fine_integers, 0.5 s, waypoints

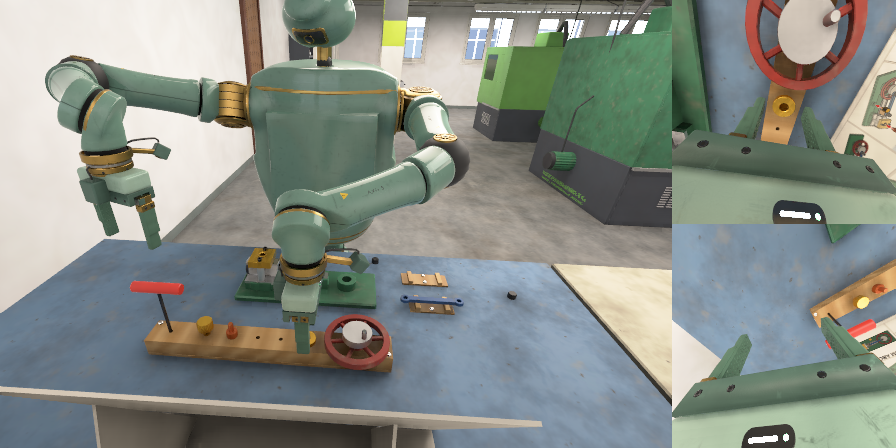R 471 -302 180, 0 0 -100, 34 94 0, 98. L 552 19 56, 0 0 -100, 100 0 0, 52. Base. Camera 953 88 473, -88 -5 -46, -7 100 2
47147,-30215,17964,5402,30910,-2,9793,55224,1866,5565,-22231,-22153,-14,5173,0,0,0

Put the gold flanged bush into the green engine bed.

47162,-30118,17995,5402,30907,-1,9793,55224,1866,4965,-22240,-22153,2,4073,5,-10,9
